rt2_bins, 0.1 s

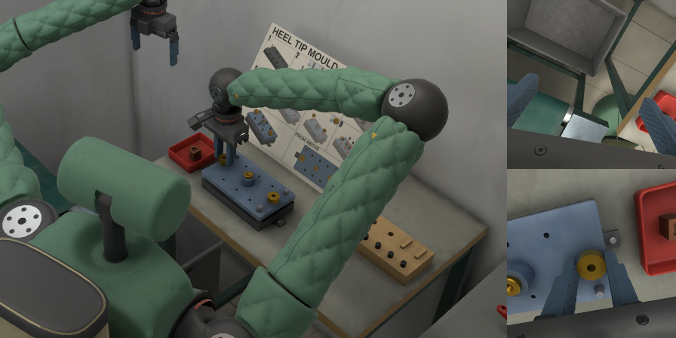R 591 128 73, -1 0 -100, 24 97 0, 29. L 720 438 183, 0 0 -100, 0 -100 0, 110. Camera -594 -631 1283, 65 37 -66, 54 -84 6

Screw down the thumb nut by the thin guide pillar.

0 128 128 128 128 127 98 198 128 128 128 128 128 128 0
